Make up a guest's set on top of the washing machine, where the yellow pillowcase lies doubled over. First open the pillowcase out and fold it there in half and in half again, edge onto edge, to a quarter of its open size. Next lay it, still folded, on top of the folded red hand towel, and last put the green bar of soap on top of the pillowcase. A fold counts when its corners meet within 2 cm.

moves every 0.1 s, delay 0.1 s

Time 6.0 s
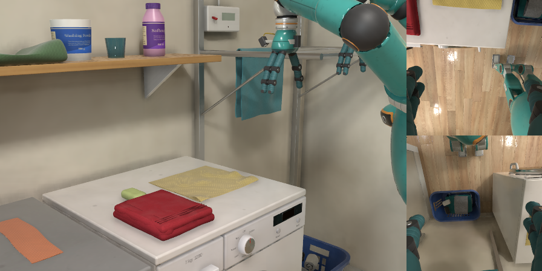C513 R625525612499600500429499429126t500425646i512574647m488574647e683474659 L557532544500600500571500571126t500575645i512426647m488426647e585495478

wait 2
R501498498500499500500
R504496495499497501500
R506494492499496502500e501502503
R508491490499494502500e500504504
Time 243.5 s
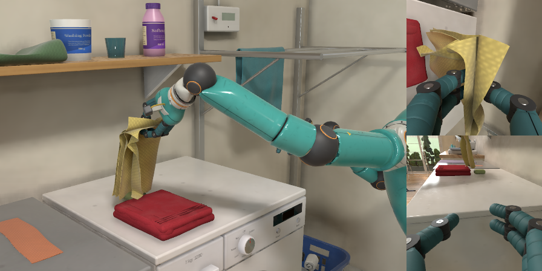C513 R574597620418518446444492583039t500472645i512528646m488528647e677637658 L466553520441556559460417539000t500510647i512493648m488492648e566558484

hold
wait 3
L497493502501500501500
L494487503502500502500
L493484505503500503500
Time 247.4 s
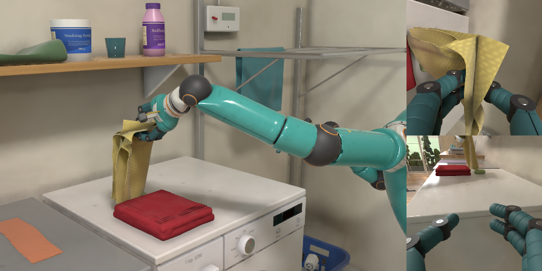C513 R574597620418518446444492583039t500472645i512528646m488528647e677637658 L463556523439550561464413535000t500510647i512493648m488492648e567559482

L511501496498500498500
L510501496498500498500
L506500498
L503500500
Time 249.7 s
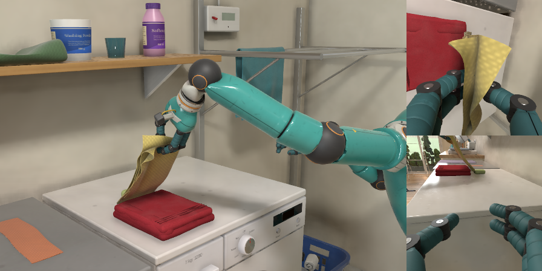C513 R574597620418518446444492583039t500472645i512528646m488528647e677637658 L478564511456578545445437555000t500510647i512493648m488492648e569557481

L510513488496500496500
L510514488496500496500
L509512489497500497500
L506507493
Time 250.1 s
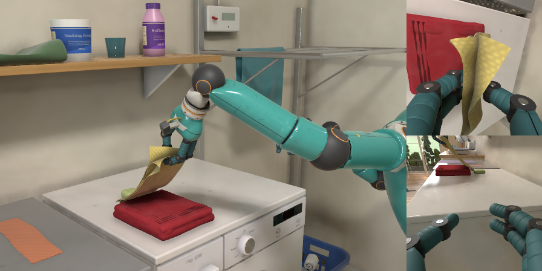C513 R574597620418518446444492583039t500472645i512528646m488528647e677637658 L482570506460582540441443558000t500510647i512493648m488492648e571560478

hold
hold
hold
hold
hold
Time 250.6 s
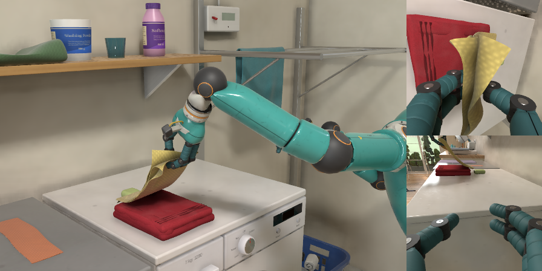C513 R574597620418518446444492583039t500472645i512528646m488528647e677637658 L483571505460582540441443558000t500510647i512493648m488492648e571560477

hold
hold
hold
hold
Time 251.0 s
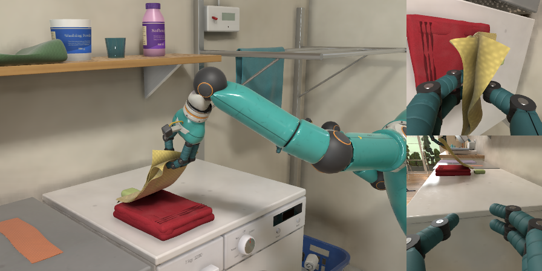C513 R574597620418518446444492583039t500472645i512528646m488528647e677637658 L483571505460582540441443558000t500510647i512493648m488492648e571560477

hold
L505501495
L509503490
L510507488501500501500
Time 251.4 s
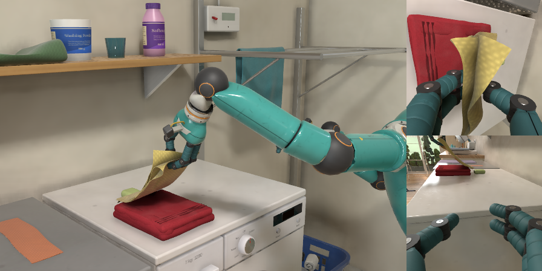C513 R574597620418518446444492583039t500472645i512528646m488528647e677637658 L485571503460582540441443558000t500510647i512493648m488492648e572562475

L509512490502500502500
L508517492503500503500
L507520492504500504500
L507521492505500504500
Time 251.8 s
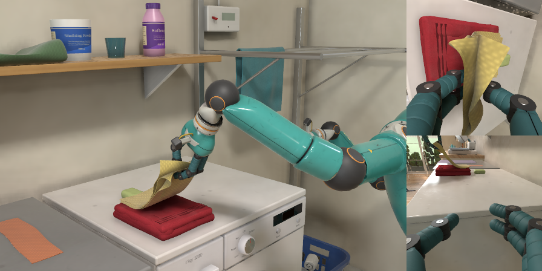C513 R574597620418518446444492583039t500472645i512528646m488528647e677637658 L488578499456579543444438555000t500510647i512493648m488492648e578570469

L507521493505500505500
L506522493506500505500
L506522493507500506500
L507521493507500506500
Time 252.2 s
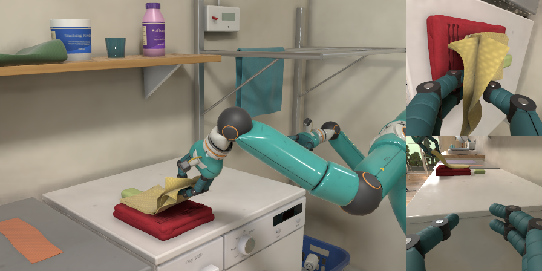C513 R574597620418518446444492583039t500472645i512528646m488528647e677637658 L491587497450571550449429549000t500510647i512493648m488492648e586583464

L507521494506501506500
L506520495505500506500
L505519496505500505500
L504518496505500505500
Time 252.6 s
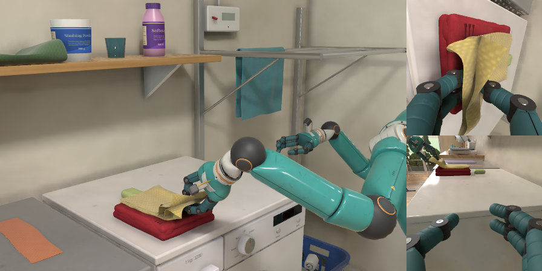C513 R574597620418518446444492583039t500472645i512528646m488528647e677637658 L494595494444562555456421543000t500510647i512493648m488492648e593594463

L503516497505500504500
L502510499
hold
hold
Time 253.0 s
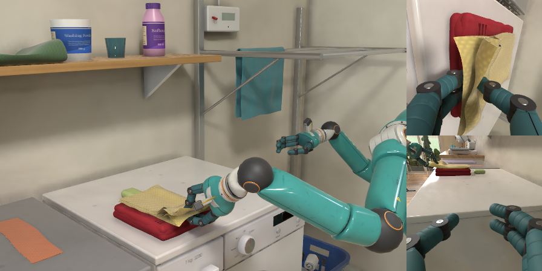C513 R574597620418518446444492583039t500472645i512528646m488528647e677637658 L494599494442557558459418539000t500510647i512493648m488492648e596599463

L499501500500500500500
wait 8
L500501499t500485493i500513495m500512495
Lt500496496i500501497m500501497
L500500499t500512499i500487499m500487499
Lt500519499i500480499m500481499
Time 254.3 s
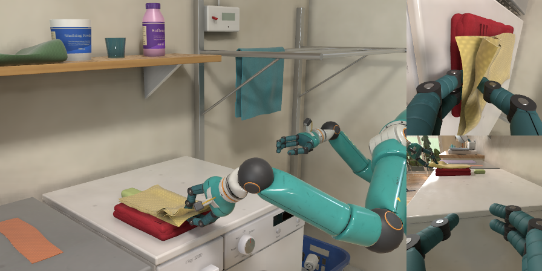C513 R574597620418518446444492583039t500472645i512528646m488528647e677637658 L494599493442557558459418540002t500510646i512492647m488491647e596599463

L501499499t500519500i500479500m500481500
Lt500510500i500488500m500489500
Lm500496500
L501499500i500499500
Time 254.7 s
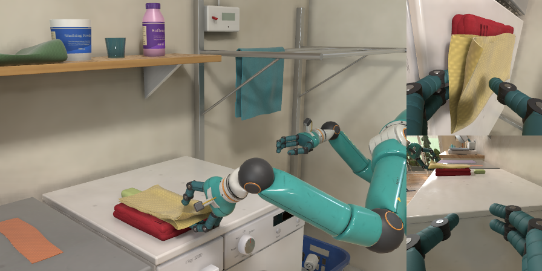C513 R574597620418518446444492583039t500472645i512528646m488528647e677637658 L495599493442557558459418540040t500529645i512472647m488472646e596599463

L501499499
L501500499
L501500499
L502500498
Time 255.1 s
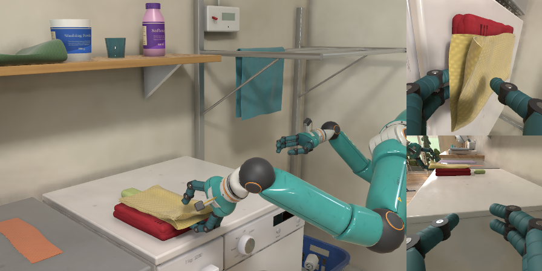C513 R574597620418518446444492583039t500472645i512528646m488528647e677637658 L495599493442557558459418540040t500529646i512472647m488472646e596599463

L506499494
L511499489
L514499486
L514499486t500501500i500499500m500499500
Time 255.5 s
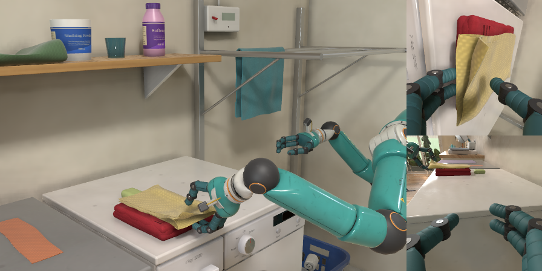C513 R574597620418518446444492583039t500472645i512528646m488528647e677637658 L498599489442557558459418540040t500529646i512472647m488472646e600600461

L512495488499501501500
L511490490497503502500t500504500i500496500m500496500
L508484494494506504500t500505500i500495500m500495500
L506478497491508506500i500497500
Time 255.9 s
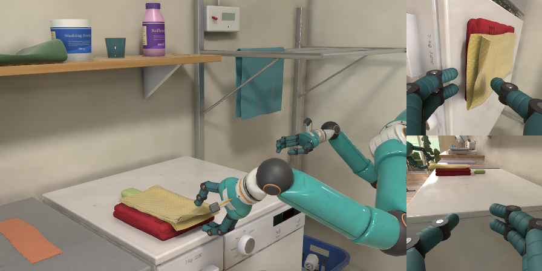C513 R574597620418518446444492583039t500472645i512528646m488528647e677637658 L504596484442558558462418543045t500532646i512469647m488470646e603598459

L505475498489509506500t500507500i500493500m500493500e494485498
L505475498490509506500
L502485499494505504500t500504500
L501495500
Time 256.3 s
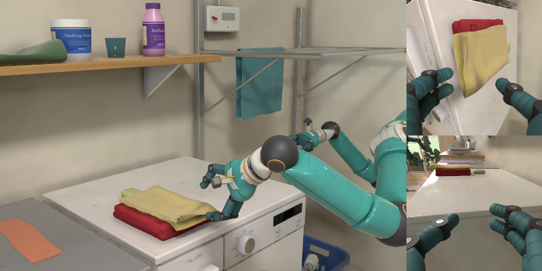C513 R574597620418518446444492583039t500472645i512528646m488528647e677637658 L506586483444561556475423559058t500538646i512463647m488463646e601592458

L500500500
hold
L499500501499501500500t500502500i500498500m500498500
L494498507495505503500
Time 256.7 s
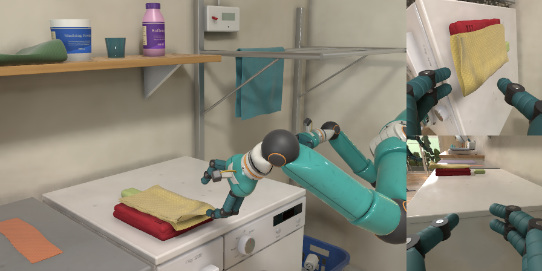C513 R574597620418518446444492583039t500472645i512528646m488528647e677637658 L506585484444561556476424560060t500539646i512462647m488462646e600592458

L488496512490508505500t500504500i500497500m500496500
L486494515488510506500t500503500i500497500
L486494515488510507500t500504500i500496500m500496500
L486495516488510507500
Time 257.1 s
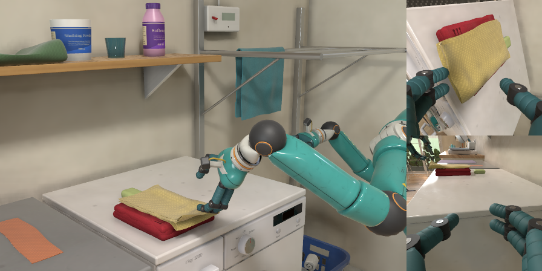C513 R574597620418518446444492583039t500472645i512528646m488528647e677637658 L500583489446566553492433574068t500543646i512458647m488458646e594587460

L485495516488510507500t500504500i500496500m500496500
L484494517488510507500
L484495517488510507500t500503500i500497500m500496500
L484496518488510506500
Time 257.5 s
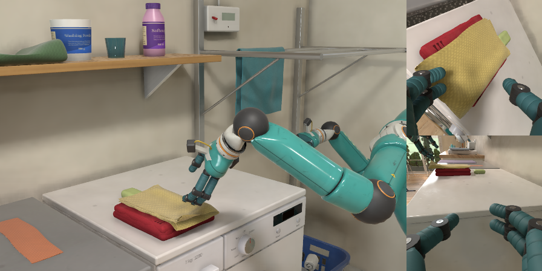C513 R574597620418518446444492583039t500472645i512528646m488528647e677637658 L494581497447570549510448585075t500547646i512455647m488455646e588581463

L483498518488511506500
L482501519488512506500i500499500
L481502519489512506500
L480503520489512506500
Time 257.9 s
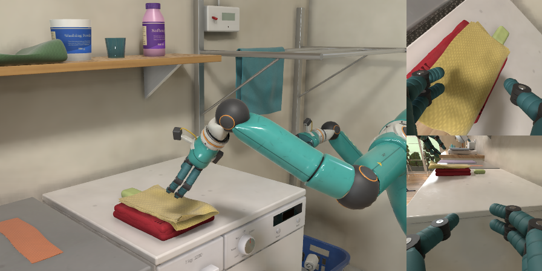C513 R574597620418518446444492583039t500472645i512528646m488528647e677637658 L486582504449574545529466589077t500548646i512454647m488453646e580575467

L478504522489512506500
L478505523489512506500
L478505523490512506500
L478505523490512506500
